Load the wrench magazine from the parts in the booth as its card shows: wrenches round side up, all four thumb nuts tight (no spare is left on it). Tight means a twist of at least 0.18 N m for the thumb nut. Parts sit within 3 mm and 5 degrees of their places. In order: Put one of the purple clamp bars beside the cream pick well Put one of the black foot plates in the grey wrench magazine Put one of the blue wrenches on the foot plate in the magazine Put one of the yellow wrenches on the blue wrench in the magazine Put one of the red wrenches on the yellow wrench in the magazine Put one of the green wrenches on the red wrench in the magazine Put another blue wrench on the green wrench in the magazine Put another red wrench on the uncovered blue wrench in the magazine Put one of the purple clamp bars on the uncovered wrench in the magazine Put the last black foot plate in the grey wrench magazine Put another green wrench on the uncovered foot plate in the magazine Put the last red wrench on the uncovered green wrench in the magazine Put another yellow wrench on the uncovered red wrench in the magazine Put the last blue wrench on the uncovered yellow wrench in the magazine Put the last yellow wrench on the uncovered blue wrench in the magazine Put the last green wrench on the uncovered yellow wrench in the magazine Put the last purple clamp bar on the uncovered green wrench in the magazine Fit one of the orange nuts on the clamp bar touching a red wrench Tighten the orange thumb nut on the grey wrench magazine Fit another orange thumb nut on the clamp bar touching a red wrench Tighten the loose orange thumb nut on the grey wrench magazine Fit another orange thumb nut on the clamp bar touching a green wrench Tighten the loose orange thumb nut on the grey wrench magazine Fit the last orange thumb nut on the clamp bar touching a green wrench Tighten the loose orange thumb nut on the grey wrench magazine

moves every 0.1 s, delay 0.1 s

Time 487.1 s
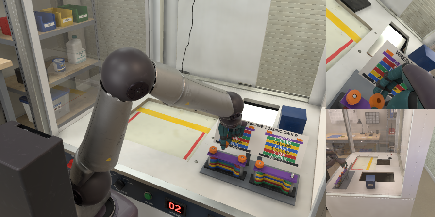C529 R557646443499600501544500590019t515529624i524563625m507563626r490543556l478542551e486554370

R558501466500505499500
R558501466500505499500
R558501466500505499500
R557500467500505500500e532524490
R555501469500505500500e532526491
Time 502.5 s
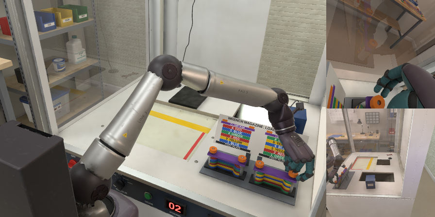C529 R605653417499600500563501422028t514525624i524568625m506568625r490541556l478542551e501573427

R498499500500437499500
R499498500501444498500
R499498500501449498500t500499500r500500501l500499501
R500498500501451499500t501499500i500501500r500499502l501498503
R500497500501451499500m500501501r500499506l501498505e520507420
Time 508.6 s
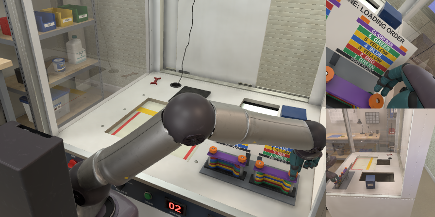C529 R604653417500600500555500584031t515524624i524569626m506570625r490540566l479539560e513573364

hold
Rt500502500i500498500m500499500
R498499500500501500500t500505500i500494500m500495500
R497499500500502500500t500505500i500494500
Rt500505500m500495500
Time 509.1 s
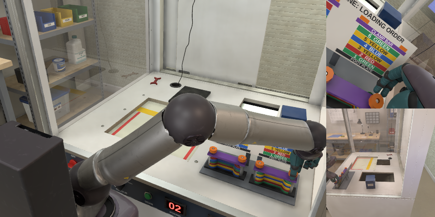C529 R604653417500600500555500583025t515526625i524566626m506567625r490540566l479539560e513573364

R498499500500506500500t501507498i499496499m500498499l500500499
R499500501499524500500t502518494i498490497m500493497r500500497l500500498
R499501501499544500500t502521493i498489496m500492496l501500497
R498500501499553500500t502518494r500500497
R499499500500553499500t504522493i498488496m499492497r500500497l501501497
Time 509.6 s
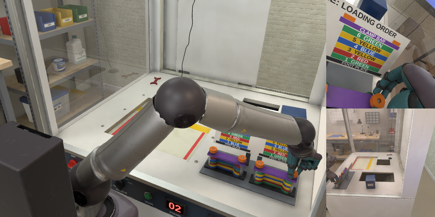C529 R604654417499600499579501561018t513530624i524562625m506563624r490540563l479539557e509567370

R499499500500550499500t506524492i498488496m499490497
R499499499500549499500t507527490i498486495m499489496r500500497l500500498
R500499499499549499500t507525491i498487496r500501497l500500498
R500499499499552500500t506522492i498488496m500491496l500500498e488512574
R500499499499558500500t505520493i497489496m500492497r500501497l500501498
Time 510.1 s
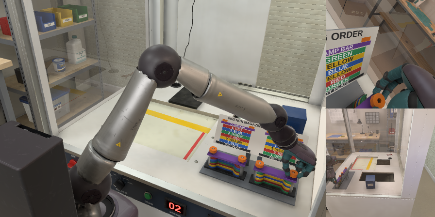C529 R604653417499600501600501490017t514530624i525562625m505563624r490541559l479540554e499561401

R500498499499564499500t505518494i498490497m500494498l500501498
R500498499498568499500t504517495m500495498r500501498
R500498499498570499500t504516495i498491497l500501499
R500499499498570500500r500501499
R499499499498563500500t504516496i498492498m500496499r499501499
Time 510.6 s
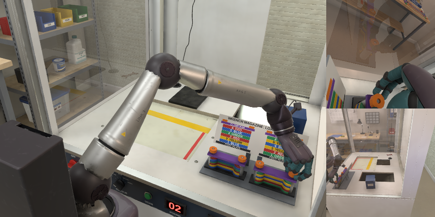C529 R604653417500600501549501413018t514529624i524562625m506563624r490542556l478541551e501574428

R499499499499542501500
R498499499499521501500t504517495
Rt504515495
Rt504512497i499493498m500497499
Rt503510497i499494498
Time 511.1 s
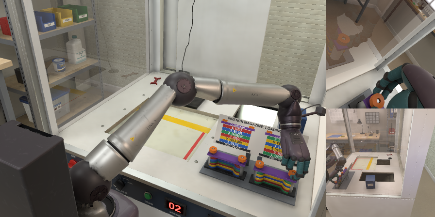C529 R604653417500600500503500400019t515530624i524563626m506563625r489543556l478542551e513589432

Rt503508498i499495498m501499499
R499499499500499500500t501504499i499498499m500499499
R499499499500498500500t499500500i500501500m500501500
R500499499500482500500t500498500i500503500m499503500
R500499499500460500500t500496500i500505500m500505500
R499499500501441500500t501496499i500506500m500505500r500498502l500499501e460448487
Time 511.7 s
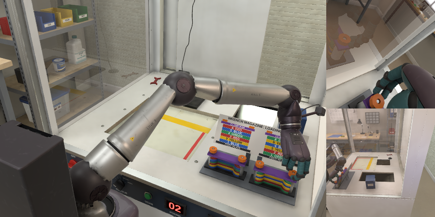C529 R604653417500600500509500400023t514527624i524564625m506565625r489543556l478542551e512588432

R498499500500433500500t500496500m501503501r500498506l500499503
R498500501500430499500t500498500r500500505l501497504
R498500502500430499500t500500501r500500503l501499505
R498499501501435499500r500500502
R499498501501442499500r500500502l501500503
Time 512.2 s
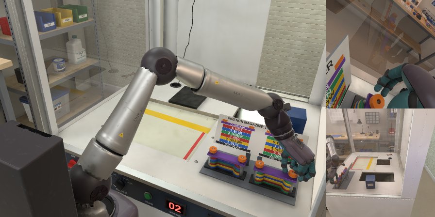C529 R604654417498600500586501449033t515522624i524570625m506569625r490541561l478539555e498567420

R500498500501448498500t500501500r500500502l500500502
R500498500501450498500r500500502l500500502
R500497500501451499500r500500502
R499496500501451499500
R499496500502445500500
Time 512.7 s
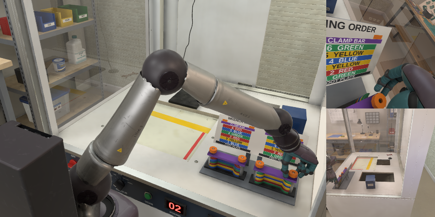C529 R604654417499600499596502527032t515523625i524570625m506569625r490541564l478539559e503561389

R499496499502441500500r500499501e533538426
R501495497503454499500e527535446
R501495497503474499500
hold
hold
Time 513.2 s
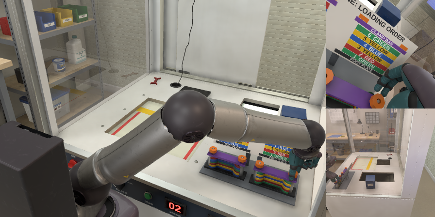C529 R604653417500600499557501583032t515523625i524570625m506569625r490540566l478539559e513572364

hold
R499500499
hold
hold
hold
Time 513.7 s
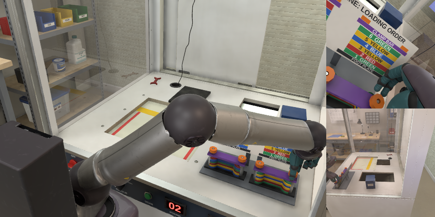C529 R604653417500600500555500584032t515523625i524570625m506569625r490540566l478539559e513573364

R499500500
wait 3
R498499500500501500500t500506500i499495500m500495500
R498499500500502500500
R498498500500503500500t500506500i500495500m500495500
R499498500500506499500t500505498i500499499m500499499
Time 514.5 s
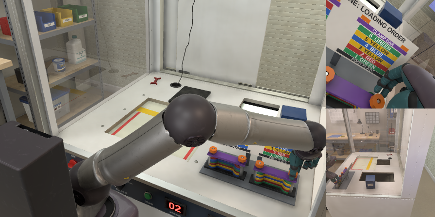C529 R604654417500600500556500583024t515527625i524567625m506566625r490540566l478539559e513573364

R499499501499524500500t502516495i499494498m500494497r500500498l501500498
R499500501499543500500t503526490i498489496m499489495r500500497
R498499501500553500500t504530488i498486496m499487495l501500497
R499499500500553499500t505533486i498485495m499486494r500500497
R500499500500550499500i498485495m500485494r500500497l501500498
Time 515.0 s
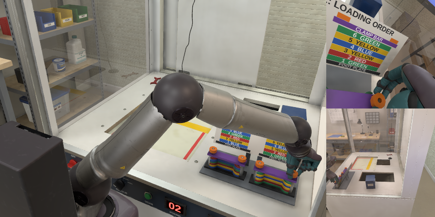C529 R604654417498600500588502547018t514531624i523564625m506563624r490540563l479539557e505562381

R500499500500549499500t505531487m500486494l501501498
R500499500500549499500t505528489i498487496m500488495r500500497l500500498
R500499500499550499500t504525491i498489497m500490496l500500498
R500499500498556499500t504521493i498491498m500492497r500501497l500500498
R500498500498563499500t504519494i498492498m500493498l500501498
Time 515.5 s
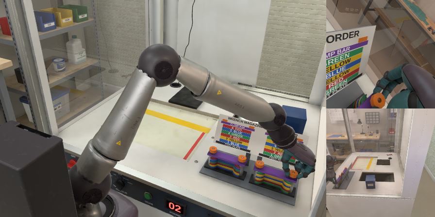C529 R604654417499600501599502483018t514531624i524563625m506563624r490540559l479540554e499562407

R500498500498568499500t504516495i499493498m500494498r500501498
R500498500498570499500t503514496i499494498m500495498r500501498l500501499
R500499499499570500500t503513496i499495498m500496498r500501499l500501499
R500499500499564500500r500501499
R499499500499544500500t503515496i499494498m500495498r500502499
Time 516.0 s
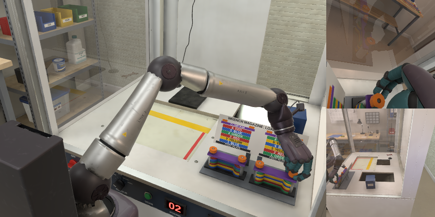C529 R604654417500600501541501409019t514530624i524564625m506563625r490541556l478541551e504580432

Rt504520494i499492498m499492497
R499499499500508501500t505524492i498489497m499490496
Rm500489496
Ri498488496
R499499499500500500500t504520493i498490497m500491497
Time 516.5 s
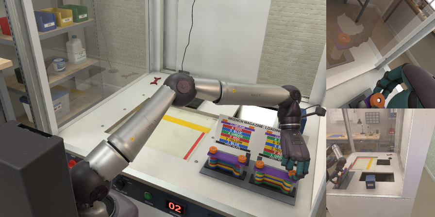C529 R604654417500600500503500400018t515531624i524564625m506563625r490543556l478542551e513590432

Rt502510497i499495498m500496498
R499499499500498500500t499500500i500501500m499500500
R499498499500484500500t500498500i500502500m500502500
R500498499500462500500t500496500i500504500m500504500e470463497
R499498499500443500500i500504500m500505500
R498499499500433500500m500503500
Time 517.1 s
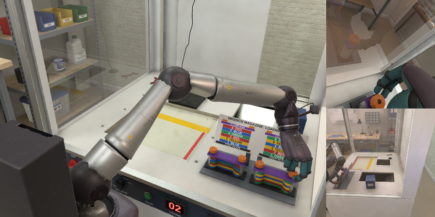C529 R604653417500600500529500404026t515526624i524567625m506566625r490543556l478542551e509585433

R498499500500430499500i500501500
R498500501500430499500
R498500501500435499500
R498499500501442499500t500499500r500499501l500500501
R499498500501447499500m500501500r500498504l500500503
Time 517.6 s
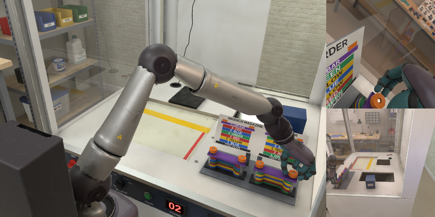C529 R604654417498600500596502473029t515525624i524569625m506569625r490543556l478542551e498564415

R500497500501450499500i500501500l500499503
R500497500501451499500r500499506l501498505
R500497499501451499500
R500497499502446499500r500500502l500500503
R500496499502441499500m501500500r500499503l500500503
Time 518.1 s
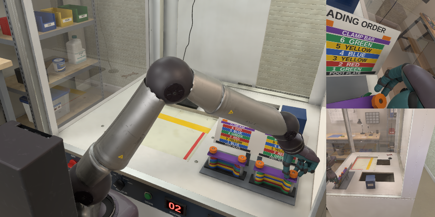C529 R604654418499600498585502553030t515524624i524570625m506569625r490541563l478540557e506564378

R500496498503452499500e528536444
R500496497503472499500r500500502
Rr500500501
hold
R499499500
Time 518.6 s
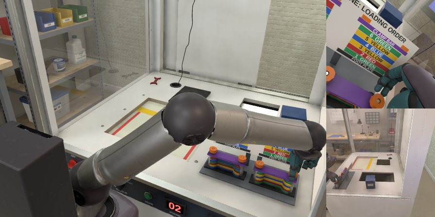C529 R604653417501600500555500584030t515524624i524570625m507570625r490540565l478540559e513572364

hold
Rt500505500i500496500m500496500
R499500500500501500500
R499500500500502500500m500496500
R499499500500503500500t500499500i500496500m500496500
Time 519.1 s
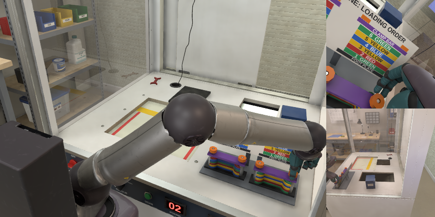C529 R604654417500600500555500583024t515527624i524566625m507566625r491540566l478540559e513573364

R499499500500511500500t501507498i500498499m500498499
R499500501499530501500t502522493i499492497m499492496r500501498l501500498
R499500501499547501500t504535485i498486495m499486493r500500497
R499499501500553500500t506538482i497483494m499484493l501500497
R500498501500552498500t507538482i497483494r499500497
